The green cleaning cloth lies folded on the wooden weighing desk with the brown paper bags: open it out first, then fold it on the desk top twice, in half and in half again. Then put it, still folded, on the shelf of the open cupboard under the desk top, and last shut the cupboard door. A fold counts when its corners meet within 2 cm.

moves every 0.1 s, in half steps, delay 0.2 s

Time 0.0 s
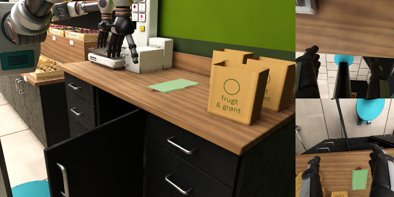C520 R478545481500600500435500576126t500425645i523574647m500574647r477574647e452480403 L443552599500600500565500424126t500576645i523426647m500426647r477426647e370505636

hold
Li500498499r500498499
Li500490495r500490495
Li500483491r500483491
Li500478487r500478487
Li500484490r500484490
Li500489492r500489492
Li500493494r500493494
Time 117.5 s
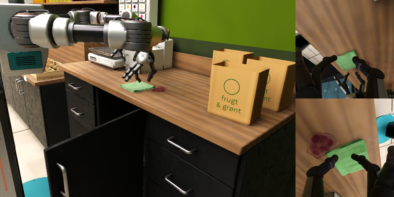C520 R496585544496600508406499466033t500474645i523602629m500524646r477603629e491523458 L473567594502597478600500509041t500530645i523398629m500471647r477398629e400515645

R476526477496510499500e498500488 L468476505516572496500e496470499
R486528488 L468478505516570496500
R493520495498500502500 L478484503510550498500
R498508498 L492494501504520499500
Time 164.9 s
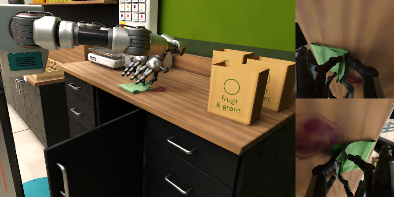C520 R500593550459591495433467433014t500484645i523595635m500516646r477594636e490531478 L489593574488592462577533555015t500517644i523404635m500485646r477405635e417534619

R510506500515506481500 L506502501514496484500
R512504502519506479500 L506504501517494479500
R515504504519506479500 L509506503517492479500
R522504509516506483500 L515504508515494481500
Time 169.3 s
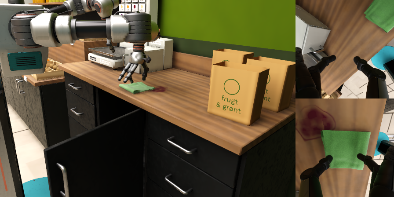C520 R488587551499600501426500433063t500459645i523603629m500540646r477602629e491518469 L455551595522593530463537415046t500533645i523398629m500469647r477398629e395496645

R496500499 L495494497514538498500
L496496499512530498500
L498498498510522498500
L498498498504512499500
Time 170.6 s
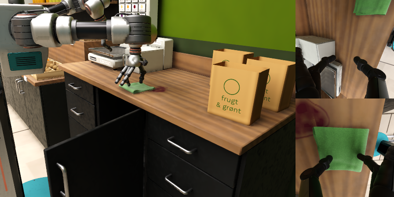C520 R485592551499600499426499433064t500459645i523603629m500540646r477602629e491520470 L453549593538587532434550444046t500533645i523398629m500469647r477398629e391493647

R500508500 L500500500
hold
hold
R500504498500514500500
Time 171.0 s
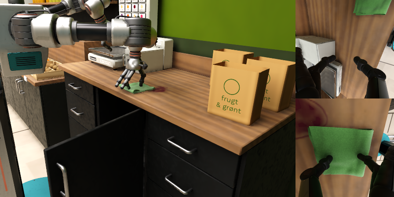C520 R485595551499600500426499433064t500459645i523603629m500540646r477602629e491522470 L453549593538587532434550444046t500533645i523398629m500469647r477398629e391493647

R498504498500530500500m500499501
R498504498498540500500t500499501
R496504499498544500500
R493506497500546500500
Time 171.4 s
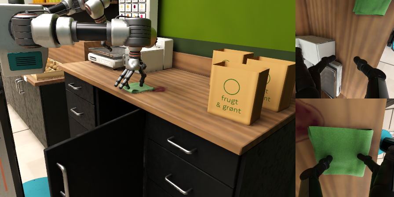C520 R485595551500600500419500441064t500459645i523603629m500540646r477602629e491522470 L453549593538587532434550444046t500533645i523398629m500469647r477398629e391493647

R493506495500546500500
R491506495500546502500t500501500m500501500
R489506496500546502500m500502500
R489506494498546500500
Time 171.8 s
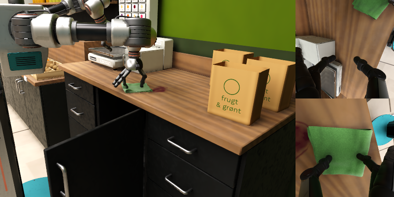C520 R484595551500600500404500472064t500457645i523603629m500538647r477602629e491522470 L453549593538587532434550444046t500533645i523398629m500469647r477398629e391493647

R487506494498546500500t500502500m500503501
R485506494500546502500
R485506492500546502500
R482506491500546500500e501494496
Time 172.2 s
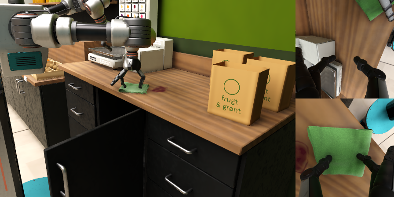C520 R481595550500600500400500506063t500457645i523603629m500539646r477602629e491522469 L453549593538587532434550444046t500533645i523398629m500469647r477398629e391493647

R481506493498546500500t500502500m500503500
R479506493498546502500m500504500
R478506491500544502500
R476506490500538500500m500504500
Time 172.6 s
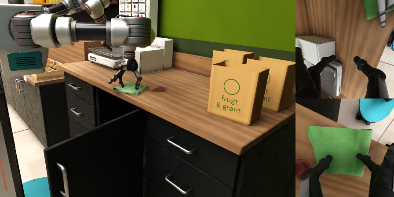C520 R477595549500600500409500540063t500458645i523603629m500538647r477602629e491521468 L453549593538587532434550444046t500533645i523398629m500469647r477398629e391493647

R472506488498532500500
R472504488498522502500
R476504491500514502500
R487504494
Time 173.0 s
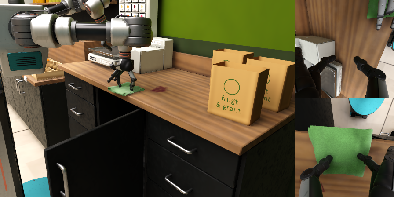C520 R472595547500600500424500565064t500459645i523603629m500540646r477602629e491521467 L453549593538587532434550444046t500533645i523398629m500469647r477398629e391493647

Rm500502501
hold
hold
Rt500499500
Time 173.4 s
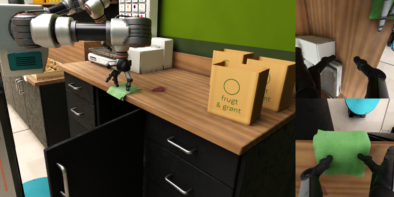C520 R469595545500600501428499570064t500459645i523603629m500541646r477602629e491521467 L453549593538587532434550444046t500533645i523398629m500469647r477398629e391493647

Rm500501500
hold
hold
Rt500499500m500501500
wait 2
R502504502m500501500
R505504503t500499500m500500501
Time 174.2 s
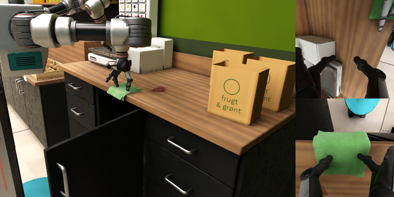C520 R469595546499600501428499570064t500459645i523603629m500541647r477602629e491521467 L453549593538587532434550444046t500533645i523398629m500469647r477398629e391493647

R509504507
R509504507t500498500
R507506505m500500499
R504502501m500500499
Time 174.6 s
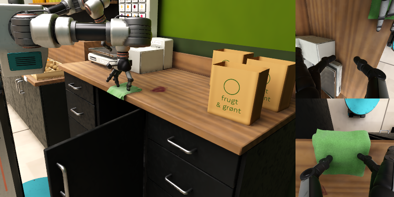C520 R470595546499600501428499570064t500459645i523603629m500540647r477602629e491521467 L453549593538587532434550444046t500533645i523398629m500469647r477398629e391493647

R502486500
R502466498500498500500t500500501m500499500
R507452491502484500500t500501500
R513450482502468500500t500503500m500497500
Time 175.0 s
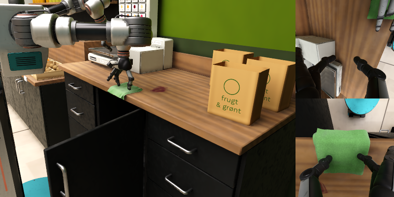C520 R471593547499600500428499570065t500458645i523603629m500540646r477602629e491521467 L453550593538587532434550444046t500533645i523398629m500469647r477398629e391493647

R524454470504446499500i500499500m500496500
R530460461506428501500t500506499i500497502m500491499r500496503
R536460456506422501500t500504500i500500499m500497500r500501500e494486434
R535460454506420499500t500504500i500501500m500496500r500500501e491482441
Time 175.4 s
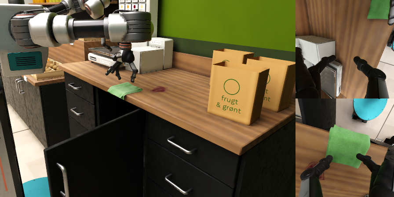C520 R474582542499600503410497543060t500459645i523602630m500537646r477602629e491516461 L453549594538587532434550444046t500533645i523398629m500469647r477398629e391493647

R533462452506420499500t500501501i500502499m500500501r500502498
R535462450506420501500t500502500m500497500
R537466440507420503500t500505499i500497503m500491499r500498502
R539472425505420503500t500505500i500499500m500496500r500502498
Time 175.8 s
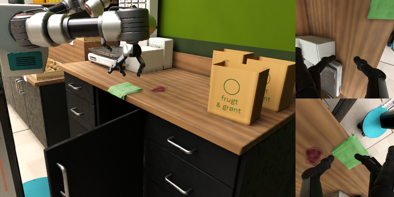C520 R482573531495600507402497482052t500463645i523603629m500533646r477602630e489514446 L453549593538587532434550444046t500533645i523398629m500469647r477398629e391493647

R540474415505420503500t500505500m500496500
R541474411505418505500t500506501m500497501
R541476411505418505500t500510500m500496500
R539478411507422503500t500507500m500494500
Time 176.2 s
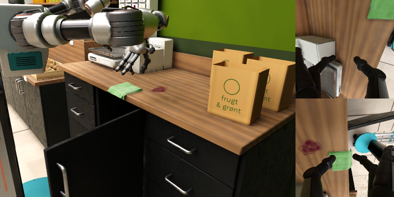C520 R491567514488599507431496428042t500468645i523599632m500528646r477599632e485515430 L453549593538587532434550444046t500533645i523398629m500469647r477398629e391493647

R536484407524434496500t500510500
R534490404543446489500m500493500
R528494403552456486500t500510500m500490500
R525496411554462486500t500503499i500504497m500495499
